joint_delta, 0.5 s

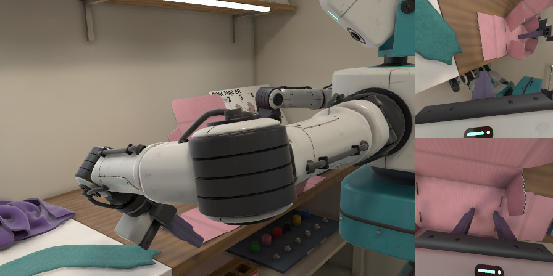R joints 85 27 -83 106 86 -95 79, 417 -74 15, 2 0 -100, -1 -100 0, 56. L joints 61 98 -73 109 137 -75 -2, 318 332 43, -2 -71 -71, -1 -71 71, 0. Torso joints 305. Base. Camera -168 806 380, 67 -72 -20, -74 -67 -4

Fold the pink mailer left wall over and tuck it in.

R489505495528498505522500 L500500501500500499501500 B500500500
